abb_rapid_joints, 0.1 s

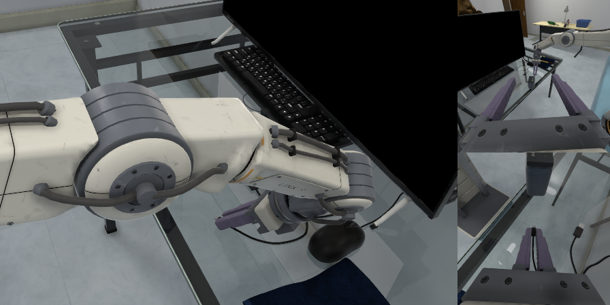R joints 2 90 33 34 81 47, 797 -65 15, -30 57 -77, 88 47 0, 9. L joints 74 7 139 52 90 31, 505 271 386, 62 -71 -34, -74 -67 5, 80. Torso joints 730. Camera 529 -484 601, 39 64 -67, 88 -46 8
T_ROB_R: MoveAbsJ [1.8,90.2,33.5,34.4,80.7,47.1], vmax, fine, tool0;
T_ROB_R: g_MoveTo 9.2;
T_ROB_L: MoveAbsJ [74.1,7.2,139.0,52.3,90.0,30.7], vmax, fine, tool0;
T_ROB_L: g_MoveTo 80.0;
Set_torso [730.0];

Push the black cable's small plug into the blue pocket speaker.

T_ROB_R: MoveAbsJ [1.7,88.1,36.2,34.4,80.2,46.9], vmax, fine, tool0;
T_ROB_R: g_MoveTo 0.0;
